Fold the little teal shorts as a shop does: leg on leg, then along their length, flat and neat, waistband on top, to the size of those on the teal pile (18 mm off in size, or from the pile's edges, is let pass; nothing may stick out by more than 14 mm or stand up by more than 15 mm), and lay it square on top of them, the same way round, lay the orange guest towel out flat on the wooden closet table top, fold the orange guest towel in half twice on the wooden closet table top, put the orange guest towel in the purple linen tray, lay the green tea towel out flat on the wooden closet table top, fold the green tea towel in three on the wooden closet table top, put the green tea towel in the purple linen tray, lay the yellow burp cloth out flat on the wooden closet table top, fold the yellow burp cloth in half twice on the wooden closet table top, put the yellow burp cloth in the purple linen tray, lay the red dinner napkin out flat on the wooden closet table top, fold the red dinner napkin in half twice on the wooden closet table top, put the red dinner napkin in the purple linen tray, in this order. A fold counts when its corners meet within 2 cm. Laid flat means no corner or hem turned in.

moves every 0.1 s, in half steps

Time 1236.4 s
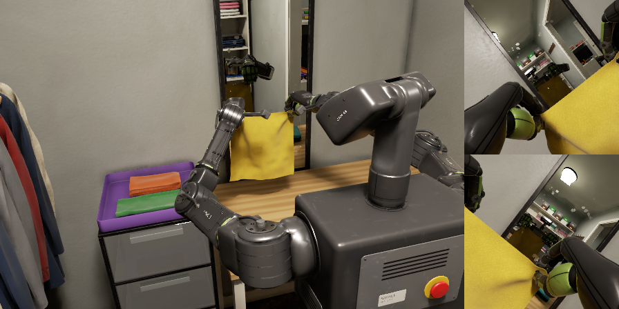C523 R549598561470575559467434567000t516543622i521556625m504554625r488551622l472553609e631606475 L503598551503574567496567426000t509448619i520452624m503441628r488453622l472451610e471617441

R503496520e490488503 L503496520 B488502501
R501498519 L501498519 B489502501
R500498517 L500498517 B490502501
R501498514 L502496516 B491502500
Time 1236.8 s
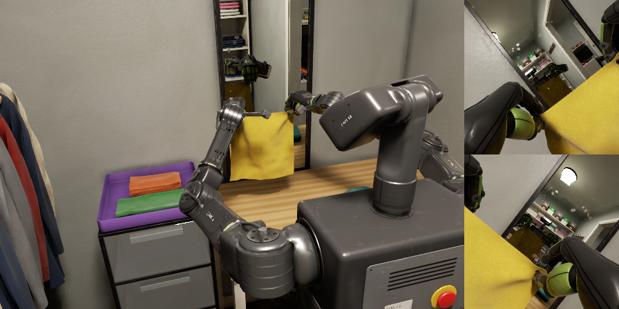C523 R549598561470575559466433567000t516543622i521556625m504554625r488551622l472553609e628604471 L503597551503574567496567426000t509448619i520452624m503441628r488453622l472451610e475615438

R499498513 L499498513 B492501500
R503498510 L500498510 B493501500
R503496508 L501498509 B495501501
R501496504 L502498506 B496501500
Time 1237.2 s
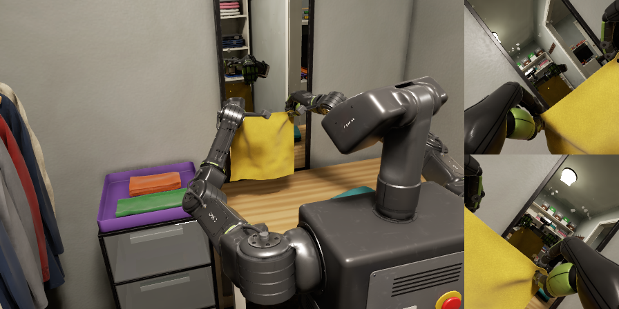C523 R549598560469574559466433566000t516543622i521556625m504554625r488551622l472553609e627603468 L503598551503574567496567426000t509448619i520452624m503441628r488453622l472451610e477613437

R500498503
R500498500 L500498500 B499501500
hold
hold
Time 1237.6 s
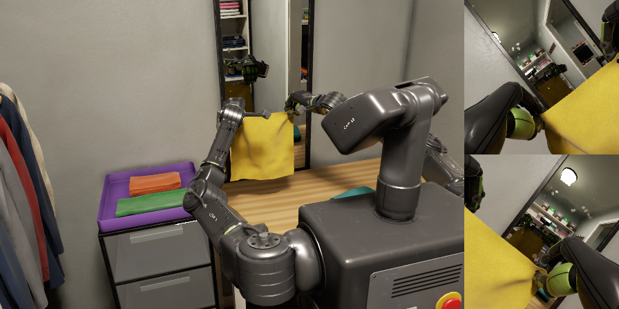C523 R549598561470575559466433567000t516543622i521556625m504554625r488551622l472553609e626603467 L503598551503574567497567426000t509448619i520452624m503441628r488453622l472451610e478613436

hold
hold
hold
hold
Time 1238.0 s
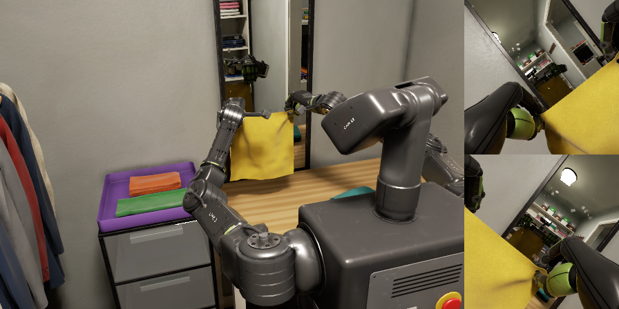C523 R549598561470574559466433566000t516543622i521556625m504554625r488551622l472553609e626603467 L503598551503574567497567426000t509448619i520452624m503441628r488453622l472451610e478613436

hold
R498512501 L499510498
R498526504 L497526500
R498542504 L495542504
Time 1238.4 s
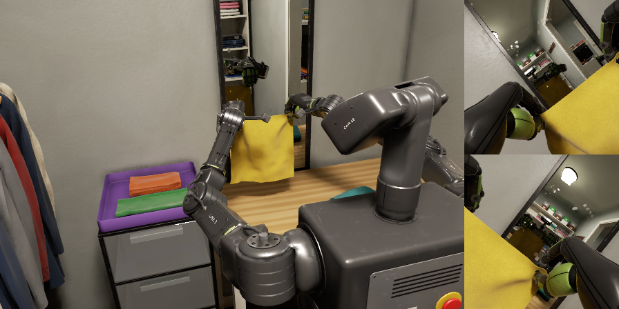C523 R548602562470575559466433567000t516543622i521556625m504554625r488551622l472553609e626605467 L502602551503574567497567426000t509448619i520452624m503441628r488453622l472451610e477615436

R498550504 L496552505
R500554503 L498556501
R502552499 L500554497500502500500
R502552493 L499550496
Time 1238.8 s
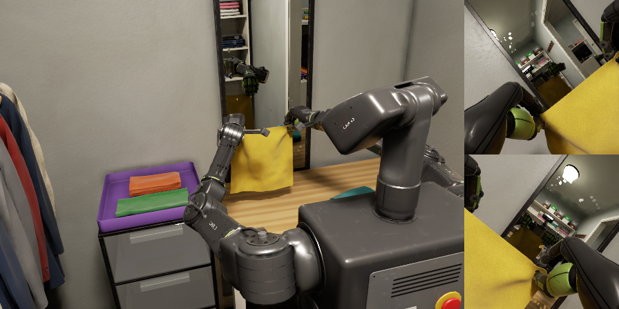C523 R548614562470575559466433567000t516543622i521556625m504554625r488551622l472553609e626612467 L502614552504574567496567426000t509448619i520452624m503441628r488453622l472451610e477622434

R503550490 L500550493
R504546482 L503548483
R506544474 L504544475
R506544468e522532489 L506542468
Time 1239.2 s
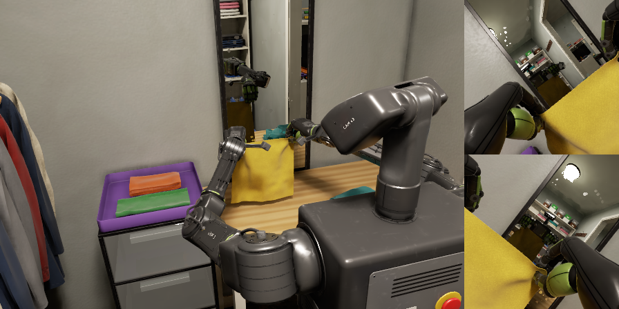C523 R549624559469574559467433566000t516543622i521556625m504554625r488551622l472553609e629620465 L503624549504574567496567426000t509448619i520452624m503441628r488453622l472451610e476630431

R506542464e522532489 L508542464
R507544462e522536486 L509542461
R507548462e520540483 L509546461
R507548458503500500500e520542480 L509548459
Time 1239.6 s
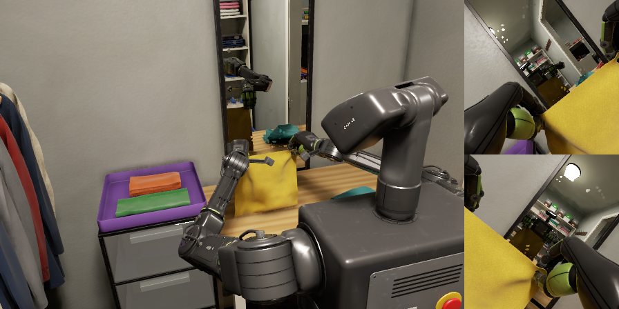C523 R551635551469574560467433566000t516543622i521556625m504554625r488551622l472553609e635627462 L504634541503574567496567426000t509448619i520452624m503441628r488453622l472451610e473640425

R506550454 L511550455
R508550450 L511552450502500499500
R509548449 L508550447
R511548447 L510550446e490544455
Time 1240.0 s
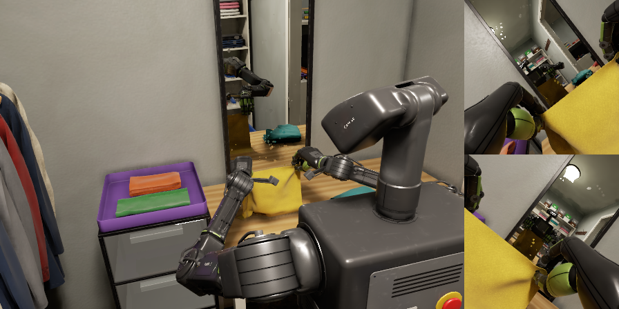C523 R553646540469574560467432566000t516543622i521556625m504554625r488551622l472553609e640637457 L507646530504573568496568427000t509448619i520452624m503441628r488453622l472451610e472651416

R511548447 L513550446e493540456
R511550447501500502500 L513550446500500500500
R512548449 L512550449503500500500
R512552449 L509552449
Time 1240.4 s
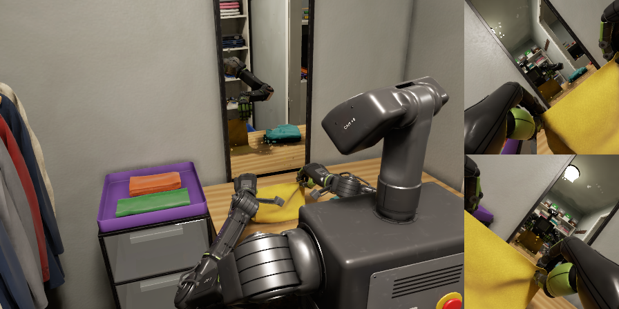C523 R555656529469573561467432565000t516543622i521556625m504554625r488551622l472553609e645646449 L509657519504573569496569427000t509448619i520452624m503441628r488453622l472451610e471660406

R511552447502500499500 L508550447
R510552446e517534463 L510550446
R508550447e517532463 L510550446
R508548450501500502500e514530462 L509548449502500499500
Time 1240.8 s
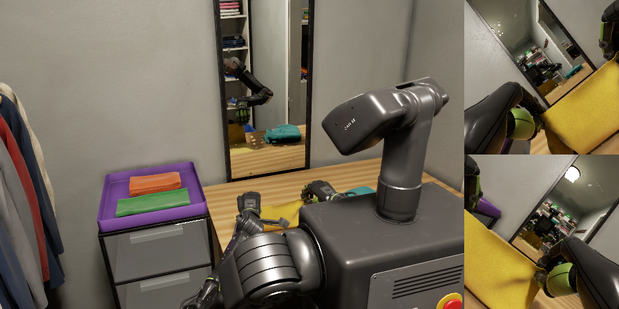C523 R558668518469573561467431565000t516543622i521556625m504554625r488551622l472553609e649654441 L511668508504572569496569428000t509448619i520452624m503441628r488453622l472451610e472668394

R510546453 L509546451
R509540454 L510542456
R508536457503500500500 L509536461503500500500
R508534460 L507532462
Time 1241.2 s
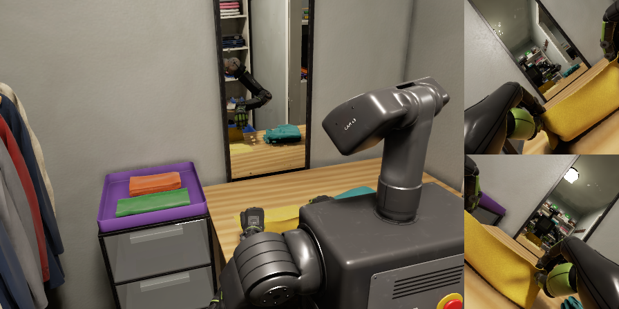C523 R560678508469571563468430564000t516543622i521556625m504554625r488551622l472553609e653661430 L513678498504571570496570429000t509448619i520452624m503441628r488453622l472451610e476675380

R508532460 L507532462
R507528462501500502500 L506528464503500500500
R508526467503500500500 L507526465
R506524471503500500500 L506524468502500499500
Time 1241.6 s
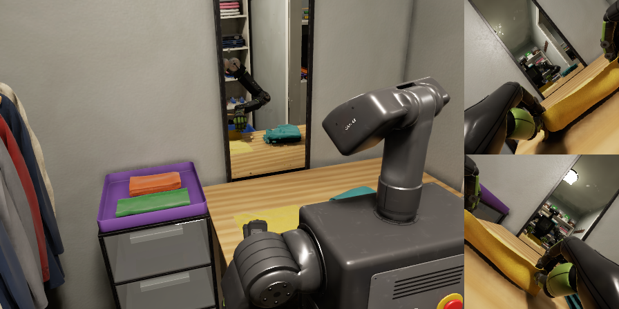C523 R561683502468570564468429563000t516543622i521556625m504554625r488551622l472553609e654664424 L515683492504570571496571430000t509448619i520452624m503441628r488453622l472451610e479677373

R504520472 L506522471502500499500e515510467
R503516473501500502500 L506520474503500500500e514508468
R502512476 L506516474
R503510478e508502487 L503512478
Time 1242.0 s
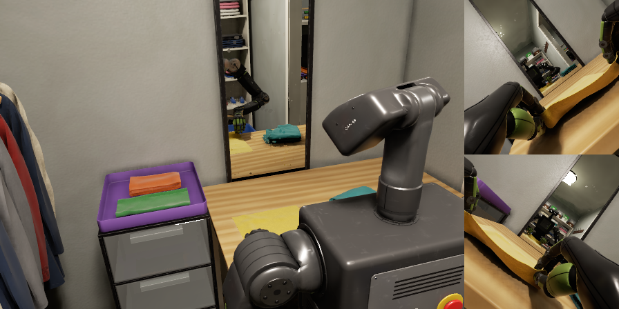C523 R562687496467570564469428562000t516543622i521556625m504554625r488551622l472553609e655666418 L516688486504569572496572431000t509448619i520452624m503441628r488453622l472451610e483679365

R505510479 L503510480
R504508482 L503508483
R503508483 L502506486
R501504487 L502504489
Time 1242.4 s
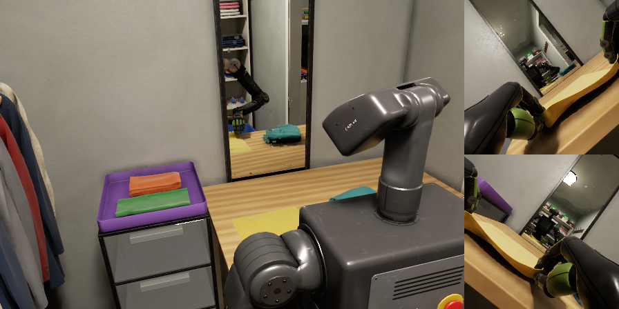C523 R563689493468570564469428562000t516543622i521556625m504554625r488551622l472553609e656667416 L516689483504570572496572431000t509448619i520452624m503441628r488453622l472451610e484680362

R501500492 L501500492
R501500494
hold
hold
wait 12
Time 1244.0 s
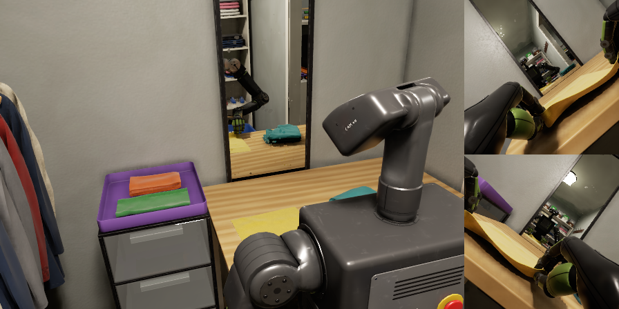C523 R563689492468570564469428562000t516543622i521556625m504554625r488551622l472553609e656667416 L516689482504570572496572431000t509448619i520452624m503441628r488453622l472451610e484680361

R502500496500498500500 L502502493500498500500
R504502492 L505504486
R507504490502496499500 L505504484502496499500
R507504490 L504502485
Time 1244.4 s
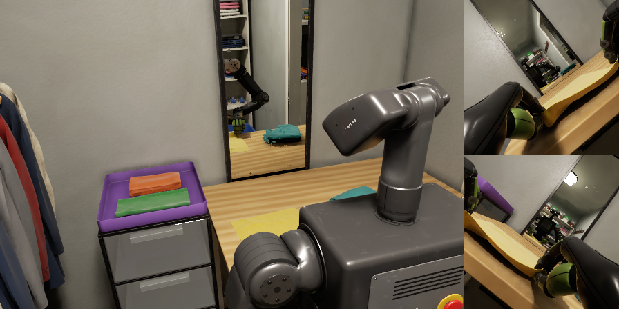C523 R564690491467570564468428562000t516543622i521556625m504554625r488551622l472553609e658667415 L517690480503569572497572431000t509448619i520452624m503441628r488453622l472451610e487681358

R505502494 L505502489500498500500
hold
hold
hold
R499498498
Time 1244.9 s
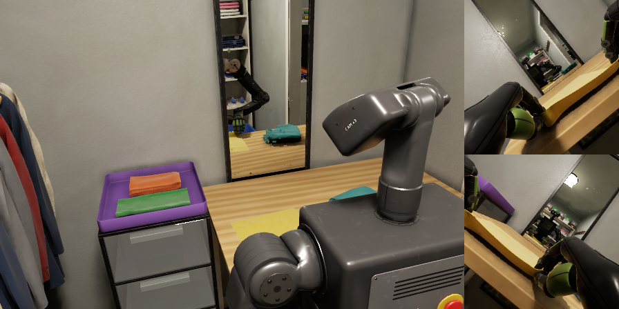C523 R564690490466569564467428561000t516543622i521556625m504554625r488551622l472553609e659666414 L518691479502569572498572431000t509448619i520452624m503441628r488453622l472451610e489681357

hold
hold
R497498500
hold
R500498500
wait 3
L500496500
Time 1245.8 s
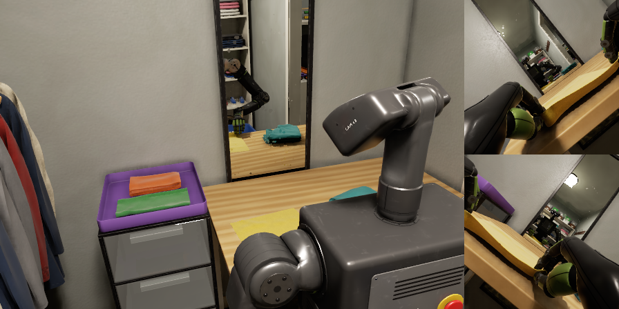C523 R564690490466569564467428561000t516543622i521556625m504554625r488551622l472553609e658667414 L518691479502569572498572431000t509448619i520452624m503441628r488453622l472451610e489681357

R498496501 Lt510481489
R497494502t500507498i499494498m500498499r500501500l500501500 L498494501t508488494i500509495m501513493r500498500l500498500
R497492502t499496501i500501500m500504500r500507500l500506500 L500492503t507505502i501497500m501505496r500493500l500492500
R498490504t499489502i500505500m500507501l500509500 L499490506t506519505i501487501m501498497r500488500l499489500
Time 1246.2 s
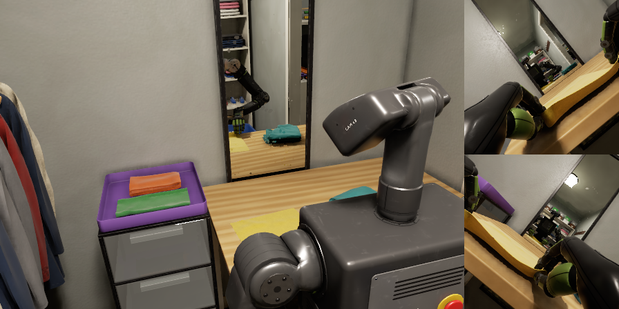C523 R564689491466569564467428561000t516543623i521557625m504555624r488553621l473555609e658666415 L518690480502569572498572431000t509448619i521452623m503440628r488450622l472448609e488681358

R496490505t499488502i500506500m500508501r500508500 L500490507t507520506i500488502m501500497r500493500l499490500
R495490506t500486501i500510500m500510500r500511500l500510500 L500490507t508530506i499479502m500493497r500486500l500487500
R495490506t500493500i500505500m500505500r500508500l500507500 L500490507t504515502i499490501m500495500r500492500l500493500
R496492505t500490500i500509500m500509500r500510500l500510500 L501490504t500512500i500489500m500489500r500487500l500491500
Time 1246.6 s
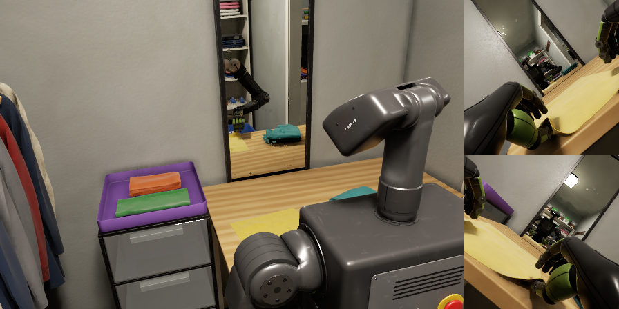C523 R563687492467569564467428561023t515528624i521565625m504566625r488566621l473568609e657666416 L518688482502569572498572431026t517475625i521433625m504434625r487435622l472433610e487681360

R497492502t500495500i500505500m500505500r500506500l500506500 L500492503t499503500i500497500m500495501r500494500l500494500
R498492501t500492500i500508500m500507500r500508500l500508500 L498492501t499505500i500494500m500492500r500492500l501491500
R500494497 L496494498r500495500
R504496492 L494496492
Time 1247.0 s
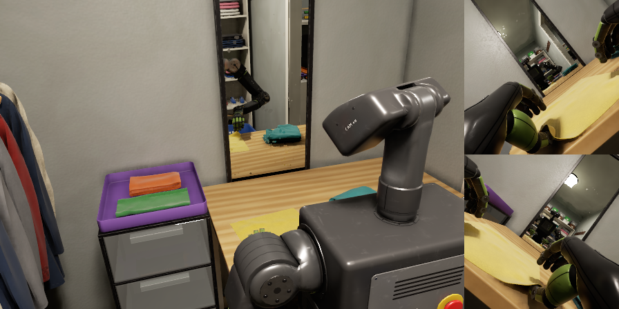C523 R563687493466569564467428561038t515520624i521573625m504573625r488574622l473576609e658666417 L518687482502569572498572431038t515480625i521427625m504427625r487427622l473425610e486680361

R506496488t500499500 L492496486
R510494483 L487496479
R511496477 L484496475
R512498476e517490490 L484498475
